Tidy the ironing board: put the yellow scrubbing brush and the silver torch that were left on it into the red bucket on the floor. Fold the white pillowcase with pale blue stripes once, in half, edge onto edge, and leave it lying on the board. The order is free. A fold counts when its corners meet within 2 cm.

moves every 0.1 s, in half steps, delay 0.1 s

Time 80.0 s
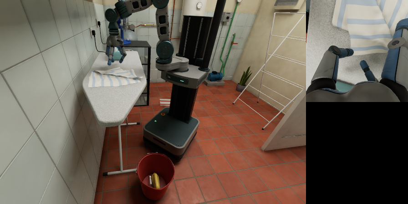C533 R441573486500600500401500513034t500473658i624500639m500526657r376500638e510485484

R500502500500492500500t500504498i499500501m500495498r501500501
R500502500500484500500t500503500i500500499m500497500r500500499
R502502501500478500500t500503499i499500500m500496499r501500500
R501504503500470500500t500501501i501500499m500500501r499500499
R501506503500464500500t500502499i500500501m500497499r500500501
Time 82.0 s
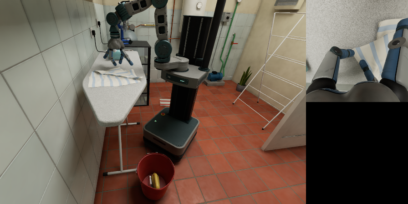C533 R442578488500600500454500411028t500477658i624500638m500524658r376500638e508484488

R501506503500464500500
R501504503500464500500
R502504501500464500500
R502504501500468500500
R501506503500474500500
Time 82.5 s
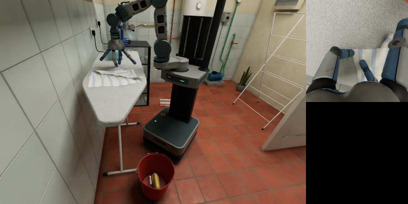C533 R442579489500600500485500401028t500477658i624500638m500524658r376500638e508484490

R501512503500482500500
R502520501
R502524501500498500500
R500524500
R500516500
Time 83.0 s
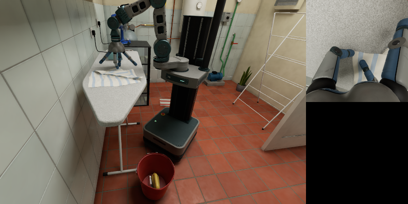C533 R442583489500600500494500400028t500477658i624500638m500524658r376500638e506485490

hold
hold
R500502500t500505500m500495500
R499502497
R499502494t500505500
R499502494t500505500m500495500
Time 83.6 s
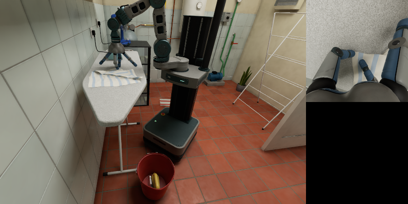C533 R442584489500600500494500400021t500480658i624500638m500521658r376500638e506485490

R499502494t500505500m500495500
R499502494t500505500m500495500
R499500494t500505500m500495500
R501500496t500505500m500495500
R501500496t500506500m500495500
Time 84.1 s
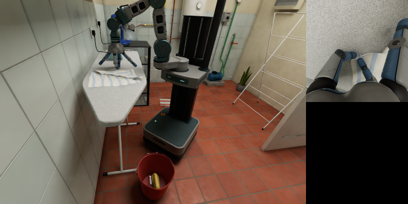C533 R442584487500600500494500400006t500488658i624500638m500514658r376500638e505485490

R501500496t500506500m500495500
Rt500506500m500495500
Rt500507499m500494499
Rt500504498m500496498
Rt500508496i499500501m500490495r501500501
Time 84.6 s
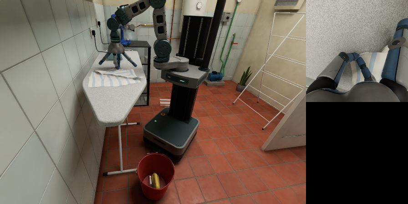C533 R442584487500600500494500400000t500493659i624500638m500512659r376500638e506485489

Rt500511494i495500505m500485493r505500504
Ri493500506r507500506
Ri493500506r507500506
Ri493500505r507500505
R499500497i493500505r507500505
R498486492500502500500i493500505m500487493r507500505
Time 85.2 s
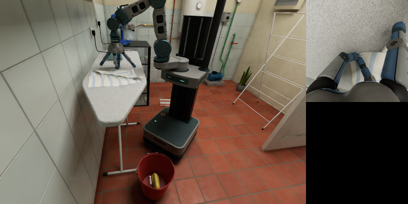C533 R442584486500600500494500400000t500492660i617500644m500511659r384500645e506485489

R496468485500504500500i493500505r507500505
R494452477500506500500t500511494i493500505r507500505
R491444470500506500500i494500504r506500503
R490442465500506500500t500510495r503500501
R488444461500508500500i499500500r501500500
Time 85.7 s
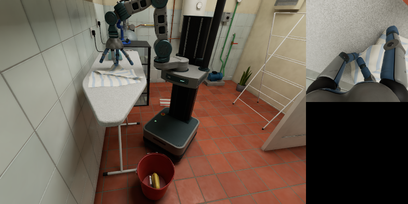C533 R441575482500600500490500400000t500492660i607500652m500511659r394500652e508484488

R484446448500514500500r503500502
R479446433500518500500m500488494r503500502
R477450422500522500500i497500501
R474458416498524499500
R473476407498524499500
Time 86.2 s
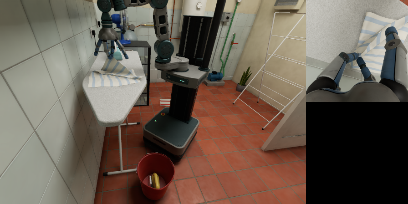C533 R436560466500600501476500403000t500492660i605500652m500511659r398500654e506485482

R470494404500524500500i499500501
R470514404500524500500
R471530409499522502500
R474540416499522502500
R476544420499520502500
